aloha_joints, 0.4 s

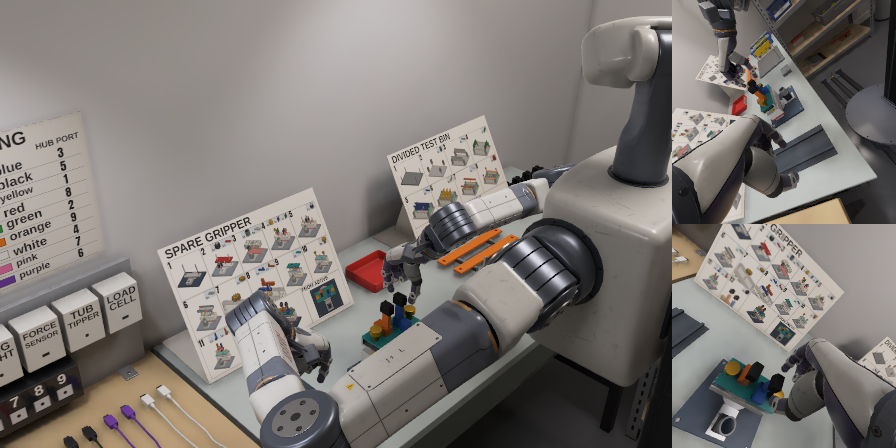R joints 59 24 -83 115 25 -93 85, 480 -15 182, 0 0 -100, 100 0 0, 25, tips 15 19 124, 15 75 125, 6 43 74, -10 40 66, -21 39 60. L joints 25 71 -40 108 103 -64 -66, 416 297 169, 0 0 -100, -9 100 0, 25, tips 15 -19 124, 15 -74 125, 6 -44 74, -10 -40 66, -21 -39 60. Torso joints 818. Base. Camera -325 947 1059, 63 -60 -50, -69 -72 0
[0.438, 1.235, -0.704, 1.877, 1.791, -1.112, -1.147, 0.26, 0.015, -0.019, 0.124, 0.015, -0.074, 0.125, 0.006, -0.044, 0.074, -0.010, -0.040, 0.066, -0.021, -0.039, 0.060, 1.028, 0.428, -1.451, 2.003, 0.433, -1.621, 1.477, 0.26, 0.015, 0.019, 0.124, 0.015, 0.075, 0.125, 0.006, 0.043, 0.074, -0.010, 0.040, 0.066, -0.021, 0.039, 0.060, 0.818, 0.000, 0.000, 0.000]

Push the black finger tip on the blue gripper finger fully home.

[0.438, 1.235, -0.704, 1.877, 1.792, -1.112, -1.147, 0.26, 0.015, -0.019, 0.124, 0.015, -0.074, 0.125, 0.006, -0.044, 0.074, -0.010, -0.040, 0.066, -0.022, -0.039, 0.059, 1.016, 0.427, -1.459, 1.994, 0.418, -1.609, 1.480, 0.25, 0.015, 0.021, 0.124, 0.015, 0.072, 0.125, 0.006, 0.043, 0.074, -0.010, 0.040, 0.065, -0.021, 0.039, 0.060, 0.818, 0.000, 0.000, 0.000]
